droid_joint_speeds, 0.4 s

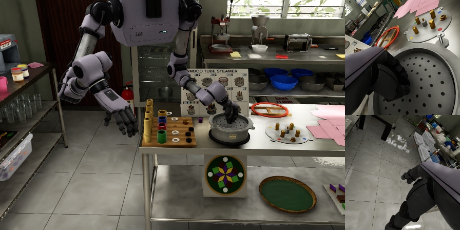R joints 11 30 122 48 -92 -12, 481 -310 333, 0 0 -100, 82 57 0, 96, tips 15 -12 123, 26 105 124, 5 106 125, -16 106 122, -40 102 103. L joints -23 -1 105 -39 -90 103, 241 376 94, 1 2 -100, 17 -98 -2, 14, tips 15 -32 124, 22 -62 126, 5 -60 124, -12 -43 56, -28 -40 51. Torso joints 625. Base. Camera 1364 -589 806, -79 43 -43, 48 88 0

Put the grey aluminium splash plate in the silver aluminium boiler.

[0.00, 0.00, 0.00, 0.00, 0.00, 0.00, 0.00, 0.000, 0.000, 0.000, 0.000, 0.000, 0.000, 0.000, 0.000, 0.000, 0.000, 0.000, 0.000, 0.000, 0.000, 0.000, 0.01, 0.00, -0.08, 0.00, 0.05, 0.04, 1.00, 0.002, 0.003, 0.002, 0.000, 0.000, 0.000, 0.000, 0.000, 0.000, 0.000, 0.000, 0.000, 0.000, 0.000, 0.000, 0.000, 0.000, 0.000, 0.000]
